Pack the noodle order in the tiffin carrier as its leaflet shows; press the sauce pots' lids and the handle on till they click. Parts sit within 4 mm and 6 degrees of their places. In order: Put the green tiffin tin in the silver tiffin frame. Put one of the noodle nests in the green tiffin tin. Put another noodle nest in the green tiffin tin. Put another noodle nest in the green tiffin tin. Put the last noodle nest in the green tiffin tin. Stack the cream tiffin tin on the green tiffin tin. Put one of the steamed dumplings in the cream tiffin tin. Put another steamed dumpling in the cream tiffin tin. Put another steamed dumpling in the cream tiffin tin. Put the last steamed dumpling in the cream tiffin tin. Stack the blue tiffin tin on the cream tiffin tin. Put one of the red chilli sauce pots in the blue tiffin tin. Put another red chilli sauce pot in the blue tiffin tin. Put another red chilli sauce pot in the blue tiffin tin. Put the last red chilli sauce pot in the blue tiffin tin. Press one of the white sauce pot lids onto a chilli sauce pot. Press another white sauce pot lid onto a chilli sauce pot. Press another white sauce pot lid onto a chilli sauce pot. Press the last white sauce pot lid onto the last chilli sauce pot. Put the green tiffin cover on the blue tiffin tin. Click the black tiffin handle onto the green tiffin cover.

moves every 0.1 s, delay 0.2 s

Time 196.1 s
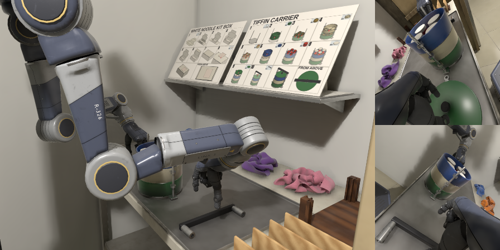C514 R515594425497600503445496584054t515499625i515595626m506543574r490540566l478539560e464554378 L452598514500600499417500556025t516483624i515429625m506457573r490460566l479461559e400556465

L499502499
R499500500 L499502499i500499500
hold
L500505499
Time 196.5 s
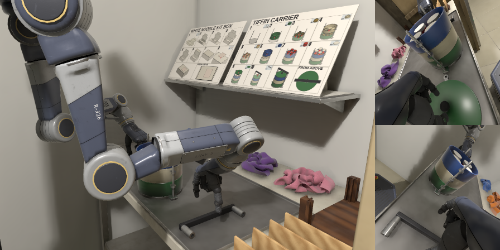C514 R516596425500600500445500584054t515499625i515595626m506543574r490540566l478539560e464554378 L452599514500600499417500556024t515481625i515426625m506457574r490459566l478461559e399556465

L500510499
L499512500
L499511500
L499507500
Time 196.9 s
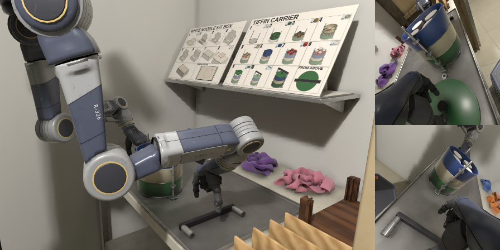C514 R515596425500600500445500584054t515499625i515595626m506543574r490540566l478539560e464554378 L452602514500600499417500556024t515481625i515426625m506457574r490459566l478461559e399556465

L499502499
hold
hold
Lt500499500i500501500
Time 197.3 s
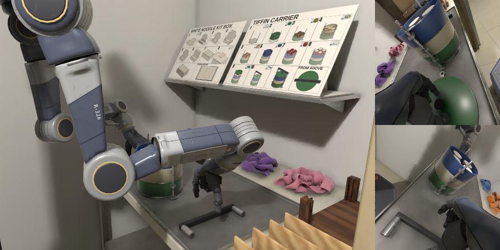C514 R516596425500600500445500584054t515499625i515595626m506543574r490540566l478539560e464554378 L452605514500600499417500556024t515481625i515426625m506457574r490459566l478461559e399556465

L499500500t500494500i500505500
L499501500i500505500
Lt500495500i500505500
Lt500495500i500505500
Li500506500
Lt500495500i500506500
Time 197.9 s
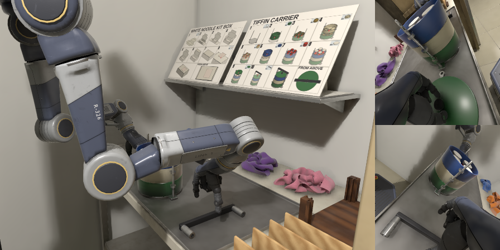C514 R516596425500600500445500584054t515499625i515595626m506543574r490540566l478539560e464554378 L452605514500600499417500556017t515475625i515430626m506457574r490459566l478461559e399556465

Lt500500499i500506500
Li500506500
Lt500496499i500504499
Lt501490498i501507497m500500498r500500499l501500499
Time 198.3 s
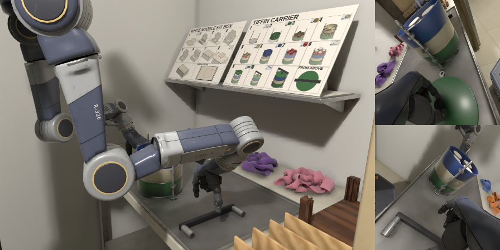C514 R515596425500600500445500584054t515499625i515595626m506543574r490540566l478539560e464554378 L452605514500600499417500556011t515472625i515436626m506457574r490459566l478461559e399556465

Lt501485497i502510496m500500497r500500497l501500497
Lm500500497
Li502511497m500500497r500500497l501500497
Lt501489497m500500497r500500497l500500498
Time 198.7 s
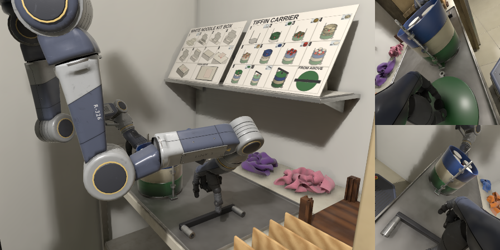C514 R516596425500600500445500584054t515499625i515595626m506543574r490540566l478539560e464554378 L452605514500600499417500556009t515471624i515437625m506456572r490459564l479461558e399556465

L500497499m500500497l500500498
L500493499m500500497r500500497l500500498
L500486499
L499479500m500500497r500499497l500499498
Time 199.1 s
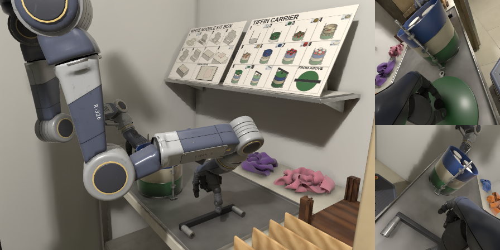C514 R516596425500600500445500584054t515499625i515595626m506543574r490540566l478539560e464554378 L452605514500600500417500556009t515470624i516437626m507456569r490460561l479461555e399556465

L499474500
L499471500m500500497l500499498
L500470499m500499498r499499499
L500470499
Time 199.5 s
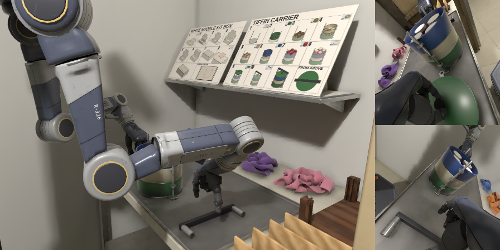C514 R516596425500600500445500584054t515499625i515595626m506543574r490540566l478539560e464554378 L452597514500600500417500556009t515470624i516437626m507456565r491459558l479460553e399556465

L499470500
L499470500r500499499l500499499
L499470499
L500470500e509497510
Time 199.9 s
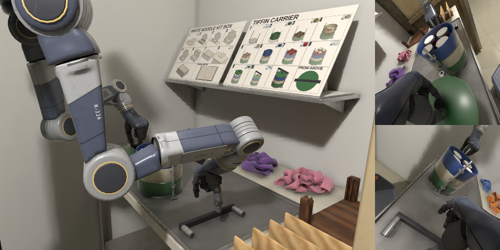C514 R516596425500600500445500584054t515499625i515595626m506543574r490540566l478539560e464554378 L452583514500600500417500556009t515470624i516437626m507455563r490458557l478459551e403555467

L501474500e497499516
L501479500e486500520
L502482500e486500521
L510482502e498497520
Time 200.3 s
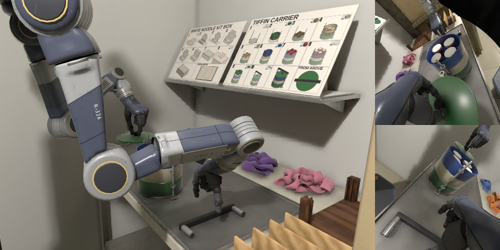C514 R516596425500600500445500584054t515499625i515595626m506543574r490540566l478539560e464554378 L453571514500600500417500556009t515470624i516437626m507455563r490457556l478458551e405554472

L521482505e511494520
L534486507
L543490509
L547492510
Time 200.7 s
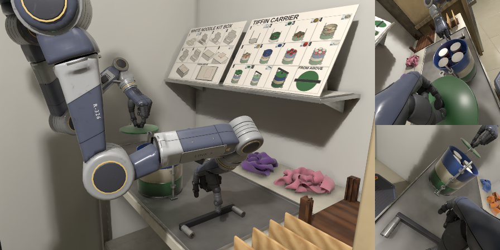C514 R515596425500600500445500584054t515499625i515595626m506543574r490540566l478539560e464554378 L457563516499600500417500556009t515470624i516437626m507455563r490457556l478458551e404553481

L546493508501500500500
L538493500
L528493488
L515493473
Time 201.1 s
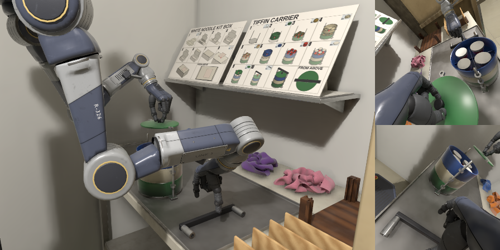C514 R516596425500600500445500584054t515499625i515595626m506543574r490540566l478539560e464554378 L478559520498600500417499556009t515470624i516437626m507455563r490457556l478458551e415547490

L503494461
L495495453501500500500
L491494449
L490494448
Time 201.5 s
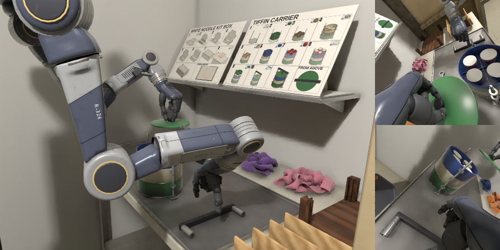C514 R516596425500600500445500584054t515499625i515595626m506543574r490540566l478539560e464554378 L486557510499600500417499556009t515470624i516437626m507455563r490457556l478458551e417547487

L490496449
L491499454500500501500
L492502460t502489497m500500499
L494505470
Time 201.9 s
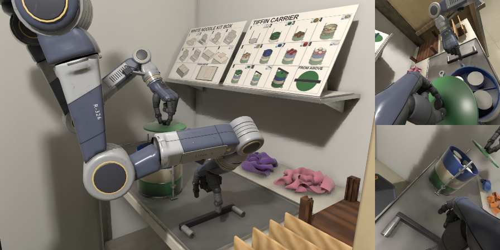C514 R516596425500600500445500584054t515499625i515595626m506543574r490540566l478539560e464554378 L482555484499600501417498556009t515470624i516437626m507455563r490457556l478458551e409552476

L496508481
L497509491
L498507497
L499504499
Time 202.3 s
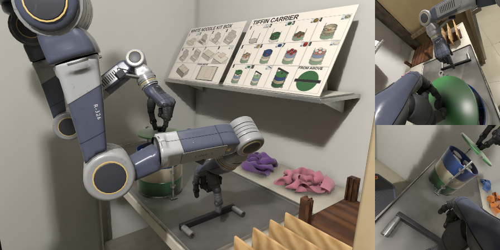C514 R516596425500600500445500584054t515499625i515595626m506543574r490540566l478539560e464554378 L480557473498600502417497556009t516470624i516437626m507455562r490457556l478458551e405554472

hold
L499499500
hold
hold
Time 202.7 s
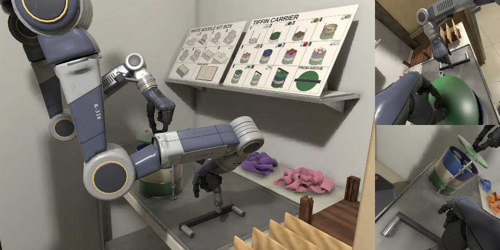C514 R516596425500600500445500584054t515499625i515595626m506543574r490540566l478539560e464554378 L480560472498600501417497556009t516470624i516437626m507455562r490457556l478458551e404554471

hold
hold
L498499500
hold
hold
L499499500
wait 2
L499500500501501500500
L499501500501502500500
L499503499
L499505499501501499500
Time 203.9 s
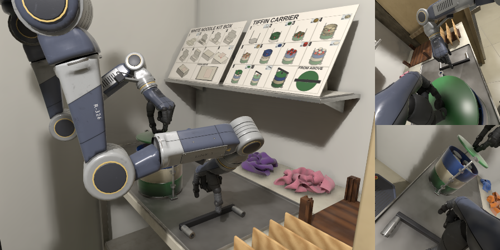C514 R516596425500600500445500584054t515499625i515595626m506543574r490540566l478539560e464554378 L479560473498600502418497557009t516470624i516437626m507455562r490457556l478458551e404554472

L499505500
L499503500
hold
hold
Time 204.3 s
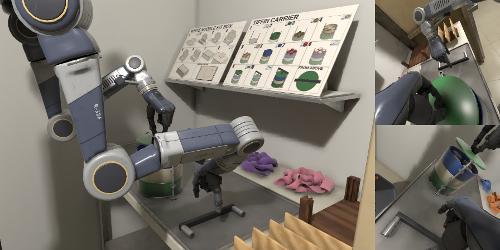C514 R516596425500600500445500584054t515499625i515595626m506543574r490540566l478539560e464554378 L480562473498600503419497558009t516470624i516437626m507455562r490457556l478458551e402555471

hold
L498502500
L498505500
L499509500500499500500
L499512499
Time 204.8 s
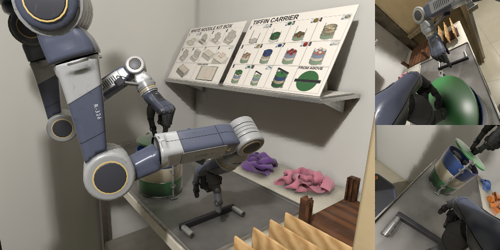C514 R516596425500600500445500584054t515499625i515595626m506543574r490540566l478539560e464554378 L480563473498600503419497558009t516470624i516437626m507455562r490457556l478458551e402555471

L499510499
L499506500
L499502500
hold
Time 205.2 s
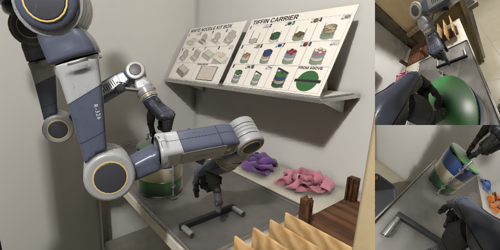C514 R516596425500600500445500584054t515499625i515595626m506543574r490540566l478539560e464554378 L480567473498600503418497557009t516470624i516437626m507455562r490457556l478458551e399555469

hold
Lt500495499i500506498
L499500500t500501500i500501500
Lt500501500i500498500
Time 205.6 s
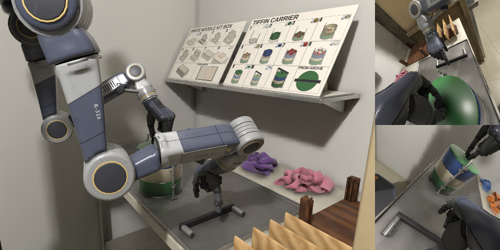C514 R516596425500600500445500584054t515499625i515595626m506543574r490540566l478539560e464554378 L480568473498600503418497557009t516470624i516437626m507455562r490457556l478458551e399555469

Lt500502500i500497500
Lt500503500i500496500
Lt500507500i500493500m500501503r500501502l500501501
Lt500505500i500494500m500501507r500503503l501502505
